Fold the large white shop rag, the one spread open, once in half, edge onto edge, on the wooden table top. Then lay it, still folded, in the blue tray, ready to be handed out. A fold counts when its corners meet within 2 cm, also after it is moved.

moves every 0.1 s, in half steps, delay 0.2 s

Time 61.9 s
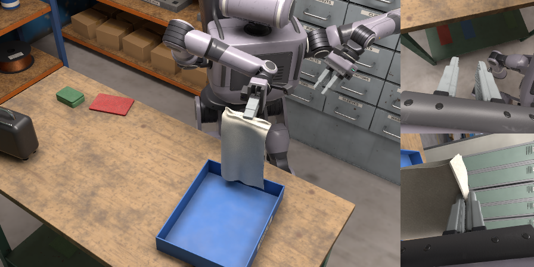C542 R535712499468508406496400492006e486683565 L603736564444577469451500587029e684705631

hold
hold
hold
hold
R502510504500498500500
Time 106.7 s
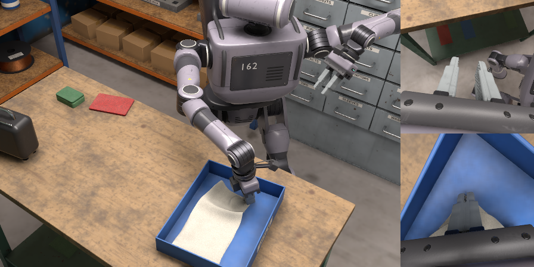C542 R542782485520598506531499405002e494730544 L603736565444577469451500587029e684705631

R500506511501492502500
R500506511500492500500
R500504511502492499500
R500504511502492499500
R501506513500492500500
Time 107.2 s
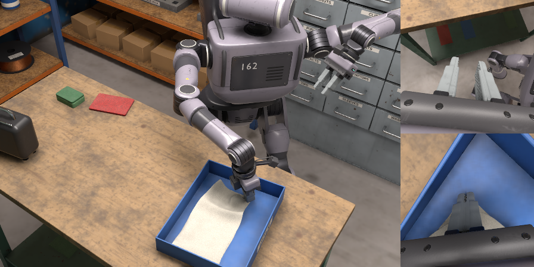C542 R542782487519598507537499407002e492729544 L603736565444577469451500587029e684705631

R501506513500492500500
R500506511503492501500
R500506511503492501500
R500506511500492500500
R500506511500492500500
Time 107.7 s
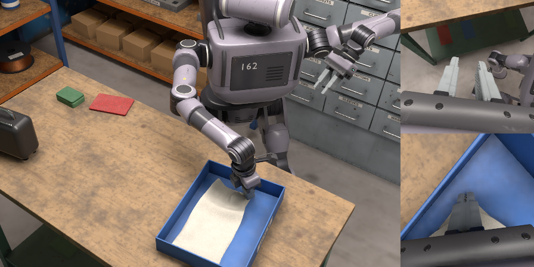C542 R542782490519598508543499410002e489729544 L603736565444577469451500587029e684705631

R500506511502492499500
R500506511503492501500
R500504511501492502500
R501502506
R499500503
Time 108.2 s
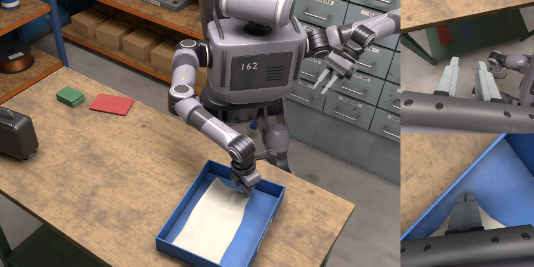C542 R542782493518598510549500413002e488729544 L603736565444577469451500587029e684705631

R500494500497500503500
R501488497495502509500
R500484496491504515500
R501486497490504517500
R502492499494502511500
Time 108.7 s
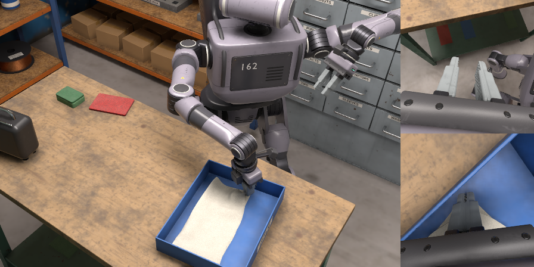C542 R542780493514599508551500414002e488728544 L603736565444577469451500587029e684705631

R500498500498500505500
R497500499
hold
hold
R500502500503498497500
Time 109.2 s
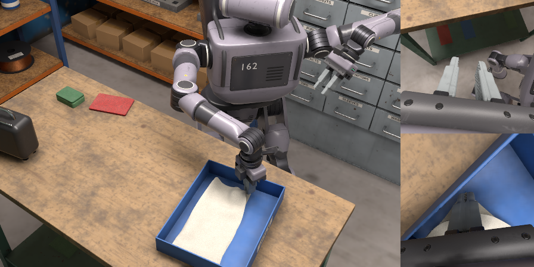C542 R542778493506600503549500413002e490725545 L603736565444577469451500587029e684705631

R500502500504498494500
R497504499503500492500
R498504501505498491500
R498504501505498491500
R500502500505498491500
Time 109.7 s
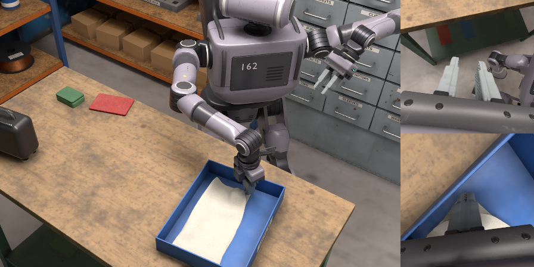C542 R541779493510599505550500413002e489726545 L603736565444577469451500587029e684705631

R498502501505498491500
R497504499506498493500
R497504499504498494500
R500502500503498492500
R498502501505500491500
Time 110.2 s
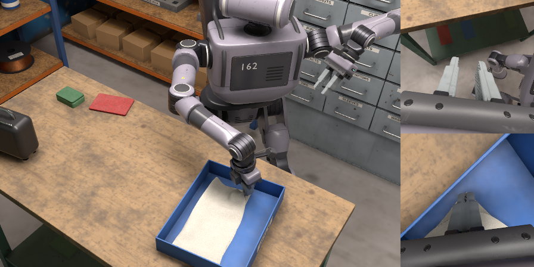C542 R541780493517598511551500414002e488728544 L603736565444577469451500587029e684705631

R497502499506500493500
R497502499504498494500
R500502500504498494517
hold
R501500502
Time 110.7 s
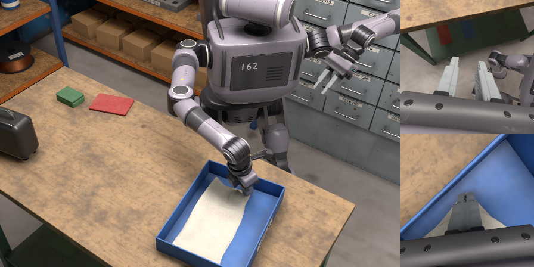C542 R541780493524596515552500415002e487730544 L603736565444577469451500587029e684705631

R500498500
R499496498
R500496500
R500496500
R497490499
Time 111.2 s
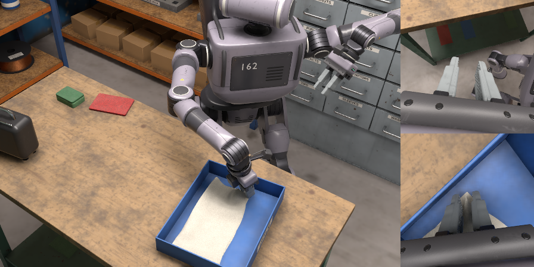C542 R541780493525596516552500415019e487730544 L603736564444577469451500587029e684705631

R497480499499500498503
R497470497500502500500
R494462496499506503505
R489460494496512506500
R480460493495516509500
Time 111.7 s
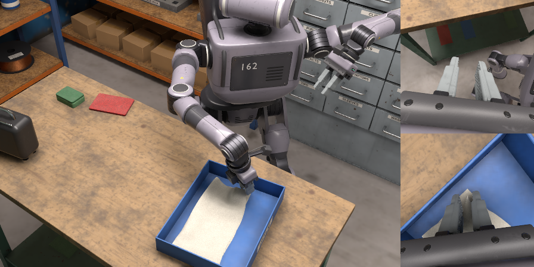C542 R540776492525596515552500414019e487728544 L603736565444577469451500587029e684705631

R478462494496518511500
R482464493496518511500
R484468494497516508500
R487476495498512505503
R492488497497508503500
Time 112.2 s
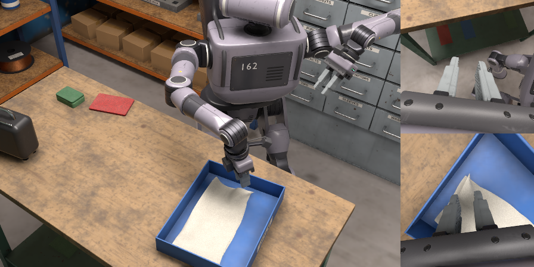C542 R535764490518598508538500407024e486722545 L603736565444577469451500587029e684705631

R497496499
R500500500500500500500
R500500500
hold
hold
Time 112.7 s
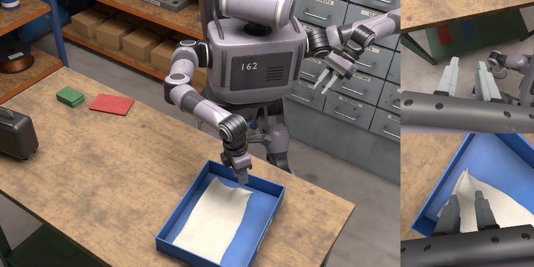C542 R534762490517598506533500406027e485720546 L603736565444577469451500587029e684705631

R517492508501498502507
R533482516500494504521
R551472524498492505500
R560470529498490505510
R571472535496488506500
R579476538497488508508
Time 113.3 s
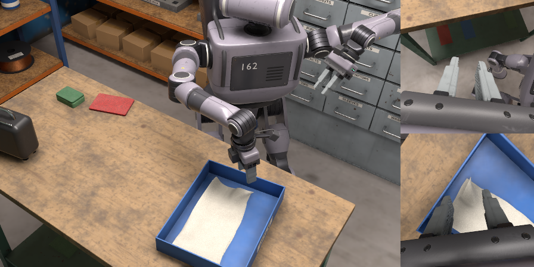C542 R540758493514599506537500407048e489717546 L603736565444577469451500587029e684705631

R575482538497488508500
R565486531498490505504
R551490524499490503500
R538492518499492503500
R520496511
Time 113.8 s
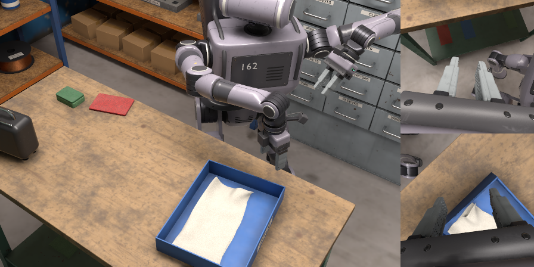C542 R559752502507600504546500411070e504713548 L603736565444577469451500587029e684705631

hold
hold
hold
hold
hold
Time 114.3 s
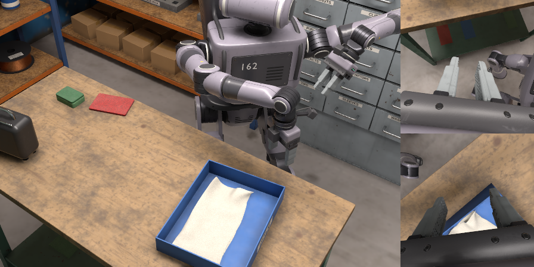C542 R564751505506600504549500413070e508712549 L603736565444577469451500587029e684705631

hold
hold
hold
hold
hold
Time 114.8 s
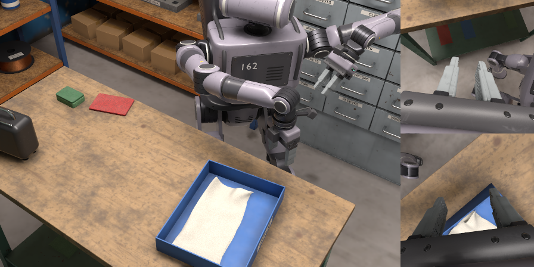C542 R564751505506600504549500413070e508712549 L603736565444577469451500587029e684705631

done
